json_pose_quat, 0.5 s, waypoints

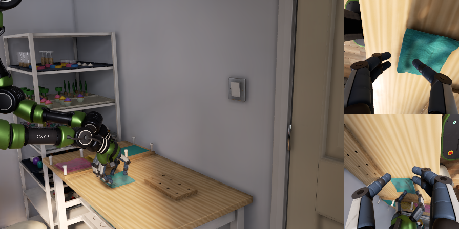R 429 -188 882, 34 20 -92, -92 28 -28, 44, tips 0 -31 146, 12 30 147, -12 30 147. L 461 -20 831, -12 0 -99, 99 5 -12, 46, tips 0 32 146, 12 -31 147, -12 -31 147. Base. Camera -136 -1302 1383, 59 78 -21, 80 -61 -3
{"right": {"position": [0.429, -0.188, 0.882], "rotation": [0.201, -0.601, 0.773, -0.026], "gripper": 0.044, "thumb": [0.000, -0.031, 0.146], "index": [0.012, 0.030, 0.147], "middle": [-0.012, 0.030, 0.147]}, "left": {"position": [0.461, -0.020, 0.831], "rotation": [0.042, -0.689, -0.723, 0.041], "gripper": 0.046, "thumb": [0.000, 0.032, 0.146], "index": [0.012, -0.031, 0.147], "middle": [-0.012, -0.031, 0.147]}, "base": [0.000, 0.000, 0.000]}

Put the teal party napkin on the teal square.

{"right": {"gripper": 0.045, "thumb": [0.000, -0.032, 0.146]}, "left": {"position": [0.464, -0.019, 0.801], "rotation": [0.041, -0.689, -0.722, 0.046], "index": [0.012, -0.030, 0.147], "middle": [-0.012, -0.030, 0.147]}}
